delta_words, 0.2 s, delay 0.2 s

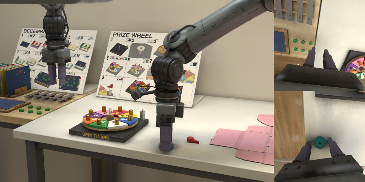R 80 404 1008, 0 100 -1, 15 1 99, 58. L -293 309 1371, 0 100 0, 91 0 -41, 29. Base. Camera 421, 0 24 97, 100 1 0

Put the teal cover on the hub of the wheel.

R right 1 down 4 away 1 tipaway 0 L right 0 B500500500
